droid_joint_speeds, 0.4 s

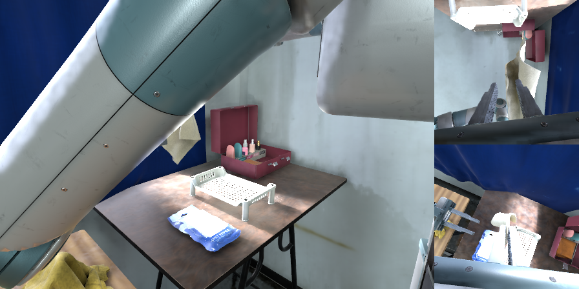R joints 88 46 -69 123 79 -102 73, 580 -218 468, 34 0 -94, 0 -100 0, 6. L joints 42 19 -56 72 -45 64 -88, 576 -92 270, -24 -97 -1, 97 -23 -10, 40. Torso joints 876. Base. Camera 70 454 461, 47 -84 -27, -87 -49 1

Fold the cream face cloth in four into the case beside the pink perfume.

[0.00, 0.00, 0.00, 0.00, 0.00, 0.00, 0.00, 0.94, 0.00, -0.01, 0.00, 0.00, 0.00, -0.01, 0.00, 0.69, 0.000, 0.000, 0.000, 0.000]
